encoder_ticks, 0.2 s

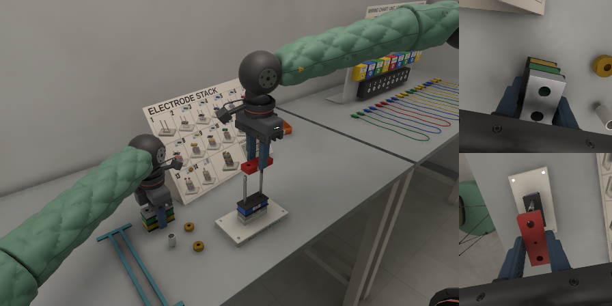R joints 126 2 -98 99 -56 79 -21, 541 275 193, 0 0 -100, 93 38 0, 29. L joints 129 82 -126 118 96 -90 147, 607 528 12, 0 0 -100, -93 -38 0, 38. Torso joints 477. Camera -14 489 561, 83 -22 -51, -26 -96 -2
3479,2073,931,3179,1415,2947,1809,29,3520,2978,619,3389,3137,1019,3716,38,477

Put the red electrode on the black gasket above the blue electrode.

3477,2064,931,3177,1414,2940,1814,0,3519,2977,618,3389,3137,1020,3716,28,477
